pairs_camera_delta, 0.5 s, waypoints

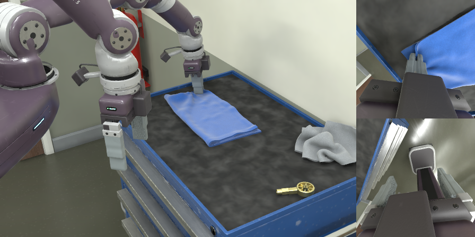R -89 54 897, 6 87 49, -30 49 -82, 94. L 66 -94 1550, 15 80 58, -21 60 -77, 4. Camera 708, -6 -87 -49

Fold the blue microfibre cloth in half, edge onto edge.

R: position x=+0 y=+0 z=+0 rotation rx=-0.1 ry=+0.0 rz=+0.0 | L: position x=-1 y=+3 z=-4 rotation rx=-0.1 ry=+0.0 rz=+0.0 grip=+2
